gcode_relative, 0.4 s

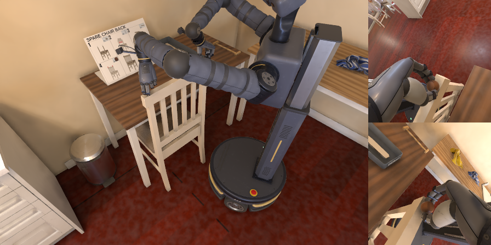R 392 -81 970, -6 8 -100, -34 -94 -5, 23, tips 15 28 124, 23 66 125, 7 65 125, -10 43 56, -22 41 51. L 557 265 976, 11 -16 -98, 52 -83 20, 22, tips 15 -27 124, 23 -63 125, 6 -65 125, -10 -43 56, -22 -42 51. Base. Camera 52 943 1641, 28 -61 -74, -92 -40 -2

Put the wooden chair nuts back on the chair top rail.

T1 G91 G1 X-0.1 Y-0.5 Z0.1 A0.4 B-0.6 C0.0 S25.1
T1 M100 (thumb) -1.4 -18.6 4.9
T1 M100 (index) 1.5 10.0 2.1
T1 M100 (middle) 0.4 8.1 2.9
T2 G91 G1 X0.0 Y-1.0 Z-0.8 A0.0 B0.0 C0.0 S24.3
T2 M100 (thumb) -3.7 19.1 5.2
T2 M100 (index) 1.4 -10.6 3.3
T2 M100 (middle) 0.4 -11.8 4.0
